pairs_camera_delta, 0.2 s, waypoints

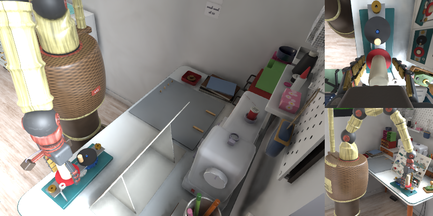R -338 230 740, -9 70 70, 84 43 -33, 88. Base. Camera 1542, 8 -70 -71

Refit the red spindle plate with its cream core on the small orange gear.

position x=+0 y=+1 z=+0 rotation rx=+0.2 ry=+0.2 rz=-0.1 grip=+10 | base forward=+0 left=+0 turn_left=+0.0
